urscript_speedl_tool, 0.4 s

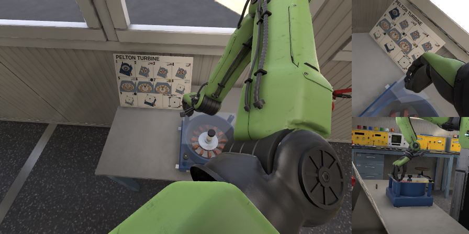R 55 576 400, -3 100 2, -26 -3 96, 17, tips 15 30 124, 24 62 125, 6 62 125, -10 43 56. Base. Head -37 57. Camera 750, 0 84 54, 100 0 0

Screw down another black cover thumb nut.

speedl(in_tool([0.000, 0.001, -0.001, 0.00, 0.00, 0.00]), a=5)
rq_move(200)
set_thumb([-0.005, -0.056, 0.016])
set_index([0.006, 0.032, 0.009])
set_middle([0.001, 0.028, 0.010])
set_ring([0.000, 0.000, 0.000])
set_base([0.000, 0.000, 0.000])
set_head([0.00, 0.00])
